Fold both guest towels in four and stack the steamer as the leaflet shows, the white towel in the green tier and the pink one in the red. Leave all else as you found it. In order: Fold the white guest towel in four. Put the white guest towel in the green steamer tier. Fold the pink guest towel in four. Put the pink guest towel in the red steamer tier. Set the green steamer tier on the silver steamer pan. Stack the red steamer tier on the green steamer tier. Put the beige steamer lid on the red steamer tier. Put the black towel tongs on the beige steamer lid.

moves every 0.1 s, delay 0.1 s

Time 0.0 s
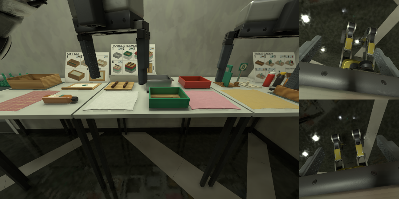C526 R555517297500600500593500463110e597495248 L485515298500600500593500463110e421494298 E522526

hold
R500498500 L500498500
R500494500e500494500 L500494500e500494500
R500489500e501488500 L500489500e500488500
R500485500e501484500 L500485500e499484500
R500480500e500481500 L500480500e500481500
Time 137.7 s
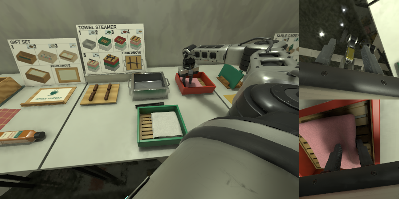C546 R566604387520598502402520490032e587532324 L404558239500600500560500580055e387520171 E460546

R501483500500499502500
R505483502499499504504
R509478504499500506500
R511474505499500508503
R513472505499500508500
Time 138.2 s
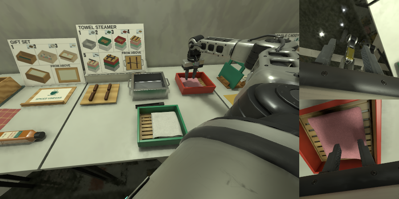C546 R569593388512599501401512490039e590530322 L404558239500600500560500580055e387520171 E460546

R513473504499501508500
R509477503500500507500
R505484502500500505500
R503492501
R501498500499500500504
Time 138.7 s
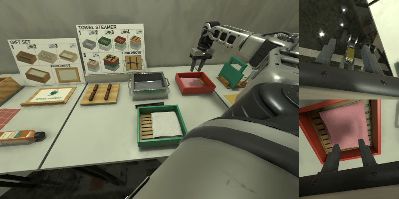C546 R574581390500600500400500490039e592529320 L404558239500600500560500580055e387520171 E460546

hold
R500500500500500500497
hold
hold
hold
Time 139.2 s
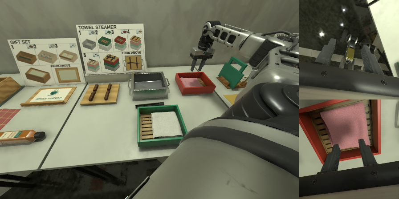C546 R574581390500600500401500490040e592529320 L404558239500600500560500580055e387520171 E460546

R493499494
R484499487
R475498480
R469497474500500500503
R467499470
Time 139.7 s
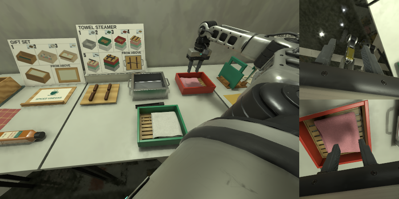C546 R566580383500600500401500490040e594529318 L404558239500600500560500580055e387520171 E460546

R468501470500501500494
R469500470
R469499470499500500495
R467499470
R466500470
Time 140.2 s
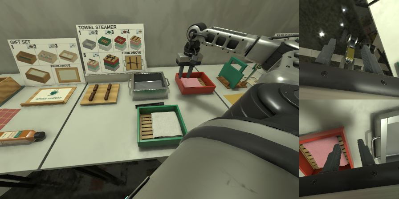C546 R548580367501600501400501491036e598529314 L404558239500600500560500580055e387520171 E460546

R468500470
R469500470
R469499470500501501503
R468499471
R468500471499500500495
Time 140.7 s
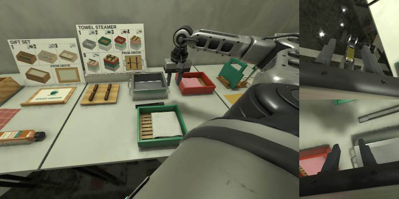C546 R530579350500600501400500491039e595529317 L404558239500600500560500580055e387520171 E460546

R468500471499500500494e484495515 Le500501500
R468501471
R468502470
R469504468
R469504468
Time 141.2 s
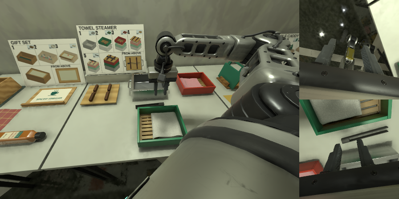C546 R512581333500600500400500491033e585528325 L404559239500600500560500580055e387521171 E460546

R469505469e468497517
R469506469e465496517
R470506469e462498515
R473509469500500500503
R477517473
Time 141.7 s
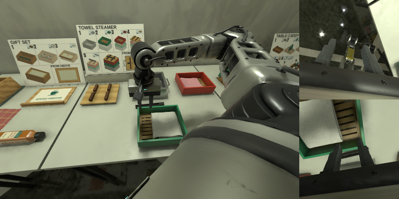C546 R496583315500600500400500491033e567526335 L404558239500600500560500580055e387521171 E460546

R482524477499500501495
R489525484
R494522490
R497515496
R499510499
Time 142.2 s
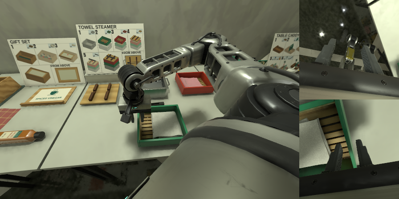C546 R488595306500600500400500492029e553531338 L404558239500600500560500580055e387521171 E460546

R500511500
R500514501
R500515500
R500514499
R501511499
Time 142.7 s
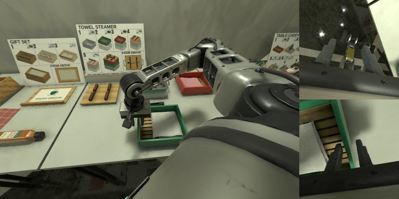C546 R488602306500600500400500492029e552535338 L404558239500600500560500580055e387521171 E460546

R500507500
R500504501
hold
hold
hold
R500499500500500500484
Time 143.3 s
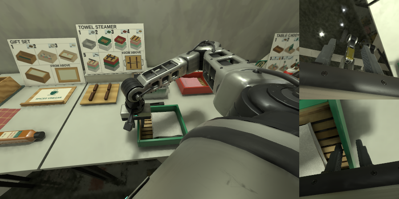C546 R488605306500600500400500492029e552537338 L404558239500600500560500580055e387521171 E460546

R501499499
hold
hold
R500500500500500500486
hold
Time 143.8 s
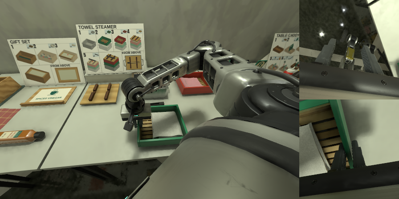C546 R489605306500600500400500491013e552537338 L404558239500600500560500580055e387521171 E460546

hold
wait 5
R500496501
R500490501
R501483500
R501478500e500486501
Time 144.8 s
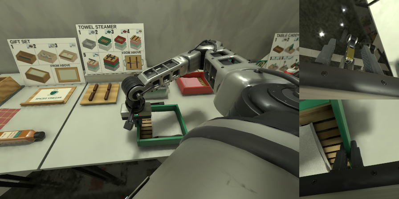C546 R489603306499600499400499492009e553536338 L404558239500600500560500580055e387521171 E460546

R501476501
R500477501
R499479504
R498480507
R497480511
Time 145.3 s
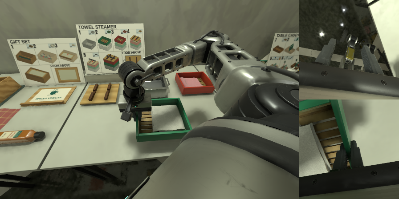C546 R489591306499600499400499491009e554530338 L404558239500600500560500580055e387521171 E460546

R496482514
R496485517
R496487518
R496490519
R496492520501500498500
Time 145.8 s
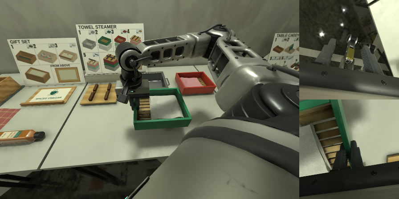C546 R486582314499600499400499491009e556526337 L404558239500600500560500580055e387521171 E460546

R496494521
R497495521
R497496517
R498498511
R499499505
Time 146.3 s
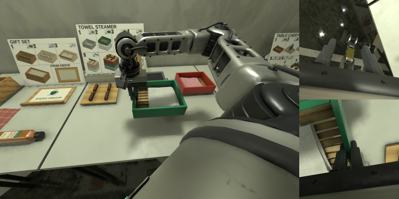C546 R484579325500600500400500491009e556526337 L404558239500600500560500580055e387521171 E460546

hold
R500499500
hold
R500499501
R499499506
R498499513
R497499521e497497500
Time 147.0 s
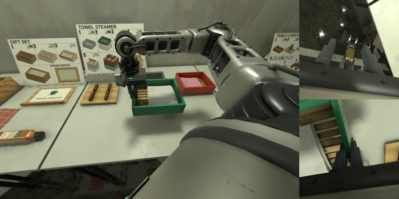C546 R484579328500600500400500491009e555526337 L404558239500600500560500580055e387521171 E460546

R496499527e497497501 Le500498499
R496499529e495499501
R496500530e493499501
R495500531500500498500e492500501
R494498531e490499501
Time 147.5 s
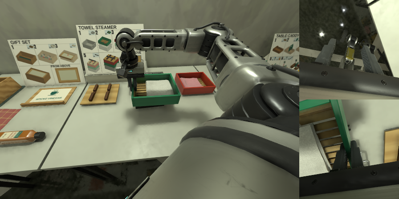C546 R481580342500600500400500491009e554526338 L404558239500600500560500580055e387521171 E460546

R494498530e489499501
R495498530e489499501
R496499530e487499501
R497500530
R496501530501500498500
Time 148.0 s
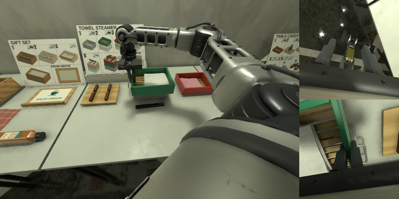C546 R478580360500600499400500491009e547526338 L404559239500600500560500580055e387521171 E460546

R494502529
R494507528
R495511526
R497511521
R498508515
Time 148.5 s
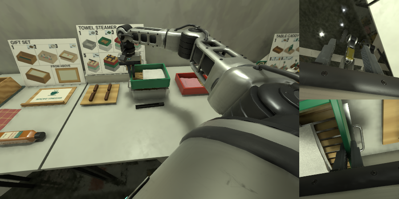C546 R475583376501600499400501491009e536528338 L404558239500600500560500580055e387521171 E460546

R499503507
R499500502
R500499500
hold
hold
R500500500
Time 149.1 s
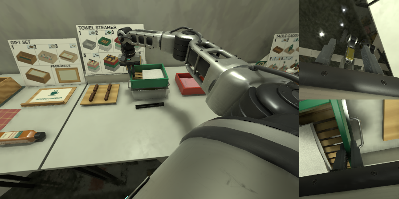C546 R475586380501600500400501491009e533529338 L404558239500600500560500580055e387521171 E460546

R500502500
R500503500
R500503500
R500505500
R501506501
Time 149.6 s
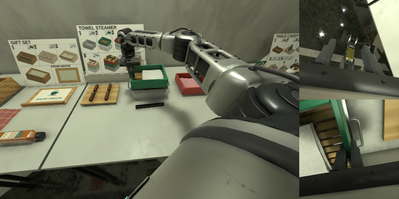C546 R474587380501600500400501491009e533529338 L404559239500600500560500580055e387521171 E460546

R501506501
R501503501
hold
R501504501
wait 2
R501502501
R500502501500500500514
R500502501500500500505
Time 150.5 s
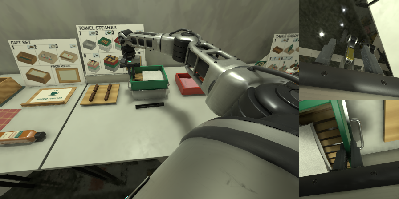C546 R474588380501600500400501491009e533530338 L404559239500600500560500580055e387521171 E460546

R501501500
hold
R500499500500500500514
hold
hold
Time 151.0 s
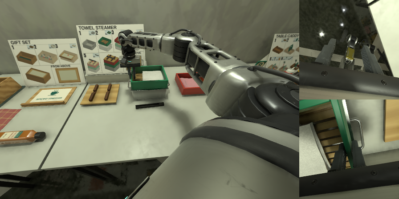C546 R475588380501600500400501491025e533530338 L404558239500600500560500580055e387521171 E460546

hold
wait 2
R500491500
R500481501500500500505
R501471501
R505466501500500501497
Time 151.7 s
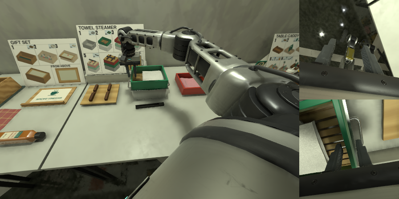C546 R475584380501600500400501491033e533528338 L404558239500600500560500580055e387521171 E460546

R519473502
R533485504500499500500
R539492505
R539495505
R539497504
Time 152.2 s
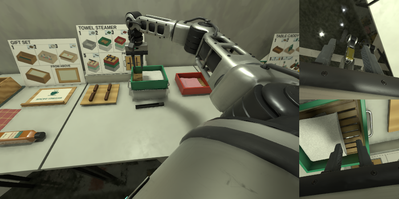C546 R487572382500600500401500490030e544524338 L404558239500600500560500580055e387521171 E460546

R540500503
R541502504
R541503505
R540503505
R539502505500500500503
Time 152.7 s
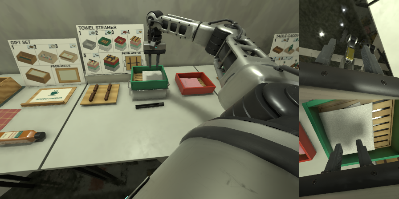C546 R509572384500600500401500490030e563525336 L404559239500600500560500580055e387521171 E460546

R540500505
R540500504500500500496
R540501504
R540503505500500499496
R538508504
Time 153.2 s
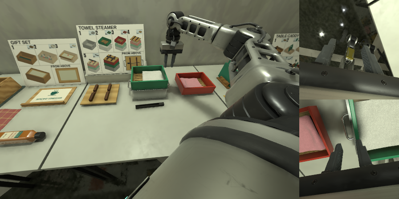C546 R532573387499600500401499490029e577526330 L404559239500600500560500580055e387521171 E460546

R535513503
R531522502
R525528501
R518525501
R511518500
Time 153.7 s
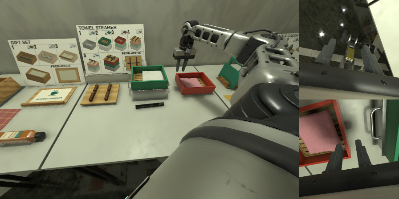C546 R550582388500600500401500490027e585529325 L404558239500600500560500580055e387521171 E460546

R505510500
hold
hold
hold
R500504500500500500503
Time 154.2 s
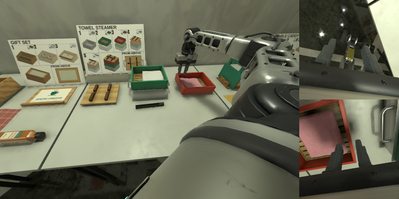C546 R553587388500600500401500490027e586530324 L404559239500600500560500580055e387521171 E460546

R500510499500500500497
R499515499
R499519499
R499520500
R500520500
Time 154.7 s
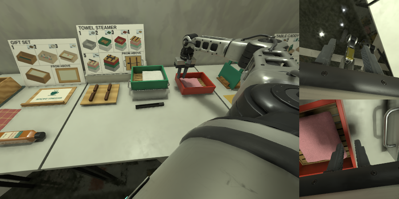C546 R553595388500600500401500490024e586531325 L404559239500600500560500580055e387521171 E460546

R500520500
R499519500500500501497
R499516500
R501511500e498499502
R501506500
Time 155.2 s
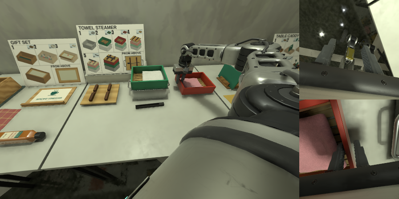C546 R553605388500600500401500490021e585533325 L404559239500600500560500580055e387521171 E460546

hold
hold
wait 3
R500500500500500500490
hold
hold
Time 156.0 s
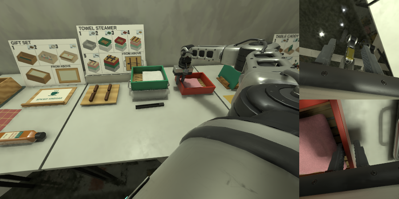C546 R553606388500600500401500490019e585533326 L404559239500600500560500580055e387521171 E460546

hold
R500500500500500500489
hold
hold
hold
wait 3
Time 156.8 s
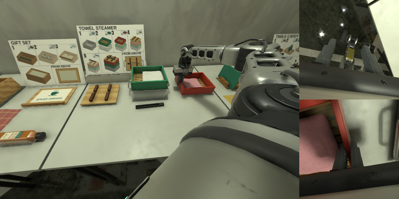C546 R553606388500600500400500490009e585533326 L404559239500600500560500580055e387521171 E460546

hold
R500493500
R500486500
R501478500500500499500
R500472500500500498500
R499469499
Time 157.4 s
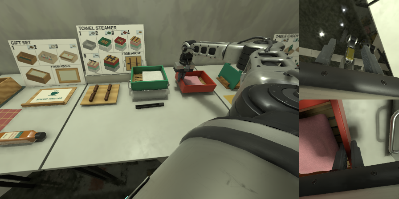C546 R553599388500600500400500490013e586532325 L404559239500600500560500580055e387521171 E460546

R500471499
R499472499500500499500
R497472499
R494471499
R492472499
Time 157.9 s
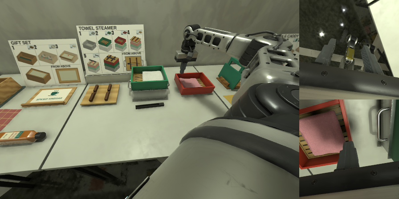C546 R552582388501600500401501490000e587529324 L404559239500600500560500580055e387521171 E460546

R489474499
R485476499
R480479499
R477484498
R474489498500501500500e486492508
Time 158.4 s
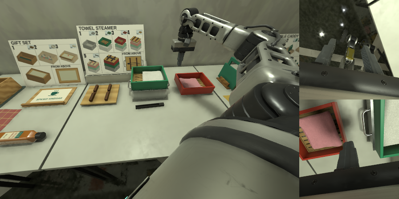C546 R543569387501600500401501490000e583527327 L404559239500600500560500580055e387521171 E460546

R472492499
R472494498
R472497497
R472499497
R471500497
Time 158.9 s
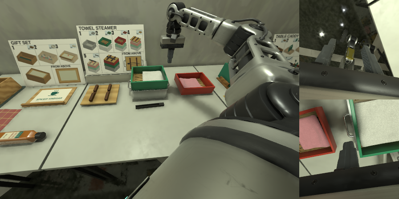C546 R528565385501600500400501491000e575524331 L404559239500600500560500580055e387521171 E460546

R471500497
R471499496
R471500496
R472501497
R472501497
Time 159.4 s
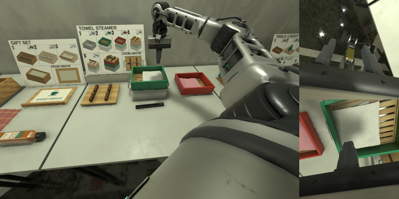C546 R512565384501600500400501491000e565523335 L404559239500600500560500580055e387521171 E460546

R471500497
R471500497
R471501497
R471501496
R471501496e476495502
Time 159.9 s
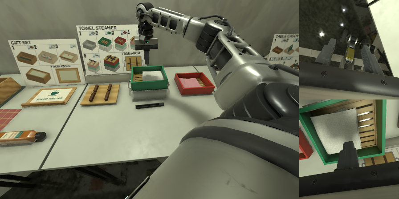C546 R496566382501600500400501491000e553523338 L404559239500600500560500580055e387521171 E460546

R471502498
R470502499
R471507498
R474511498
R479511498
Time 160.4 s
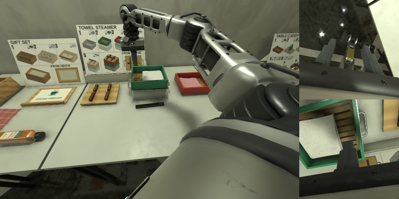C546 R480568380501600500400501491000e538521338 L404558239500600500560500580055e387521171 E460546

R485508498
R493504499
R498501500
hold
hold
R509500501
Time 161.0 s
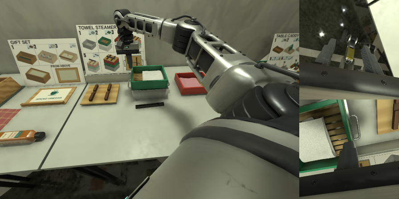C546 R474570380501600500400501491000e532522338 L404558239500600500560500580055e387521171 E460546

R519500502500500500514
R529499503500500500507
R537499503500500501497
R540500504
R540501504
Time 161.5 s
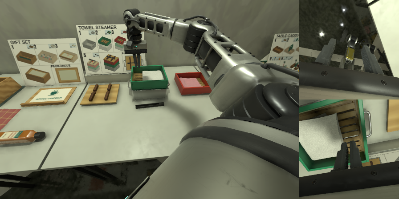C546 R486570381501600500400501491008e544523338 L404558239500600500560500580055e387521171 E460546

R540500503
R541499503499500500506
R541499504
R540500504
R541501504
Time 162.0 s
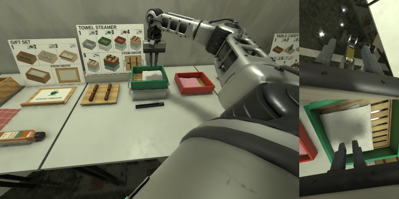C546 R509570383500600500400500491014e563524336 L404558239500600500560500580055e387521171 E460546

R542502504500499500503
R541503504
R540504505500500500503
R539505505
R538508505
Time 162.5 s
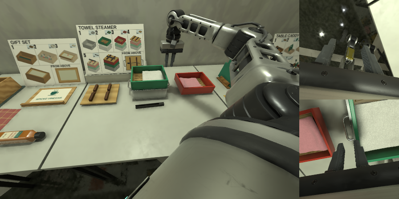C546 R532571386500600500401500490020e577526330 L404558239500600500560500580055e387521171 E460546

R534515505
R529523504
R522531502
R515535501
R510530501
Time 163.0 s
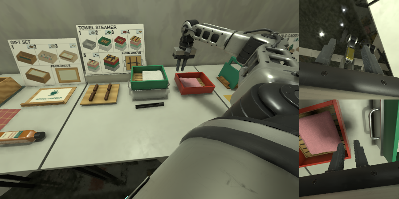C546 R549582388500600500401500490020e585529325 L404558239500600500560500580055e387521171 E460546

R505522501
R502511500
hold
R500500500
hold
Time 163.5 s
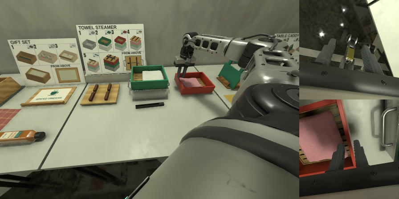C546 R552592388500600500400500490020e586531325 L404558239500600500560500580055e387521171 E460546

R500501500
R500504500
R500509500
R500514500
R500517499
R500518499
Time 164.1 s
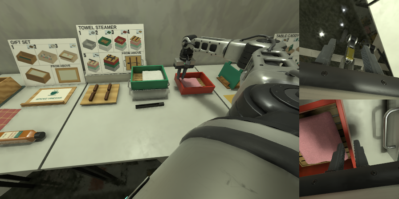C546 R552596388500600500400500490020e586531325 L404558239500600500560500580055e387521171 E460546

R500517500
R500517500
R500517500e497500502
R500514500
R500509500
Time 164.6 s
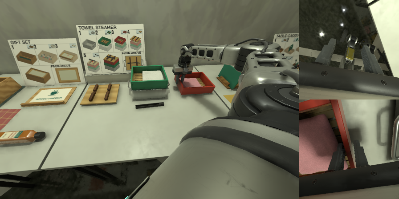C546 R552606388500600499400500490020e584533326 L404559239500600500560500580055e387521171 E460546

R501505500
hold
R500500500
hold
R500500500500500500490
hold
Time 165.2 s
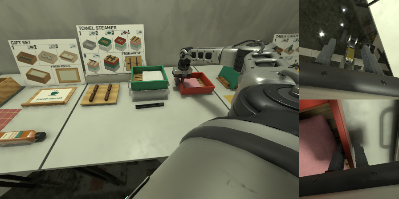C546 R552609388500600500400500490020e584534326 L404559239500600500560500580055e387521171 E460546

hold
hold
R500500500500500500489
hold
hold
